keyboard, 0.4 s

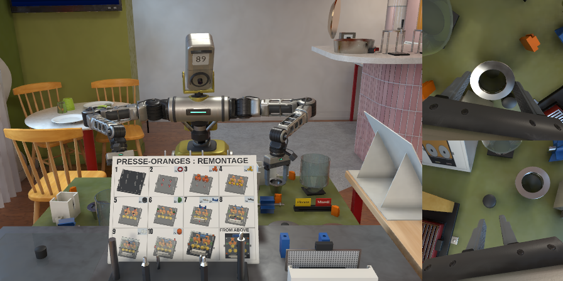R -377 657 1473, 14 89 -42, -93 -3 -37, 28. L 271 704 1551, -1 100 0, -88 -1 -47, 85. Base. Camera 762, -1 31 95, 100 2 0

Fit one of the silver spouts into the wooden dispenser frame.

R> a24 f3 s35 i7 q1 j3 z38 L> a2 r33 x8
